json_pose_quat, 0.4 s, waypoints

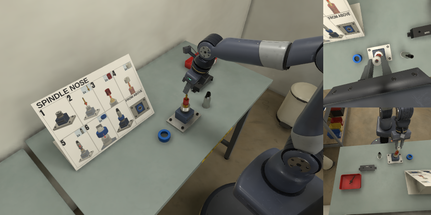R 506 99 193, 28 7 -96, 22 -98 0, 24. Base. Camera 66 616 800, 52 -44 -73, -65 -76 0
{"arm": {"position": [0.506, 0.099, 0.193], "rotation": [0.018, -0.984, -0.110, -0.143], "gripper": 0.024}, "base": [0.000, 0.000, 0.000]}

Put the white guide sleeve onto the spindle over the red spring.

{"arm": {"position": [0.506, 0.099, 0.189], "rotation": [0.018, -0.983, -0.110, -0.145], "gripper": 0.011}}
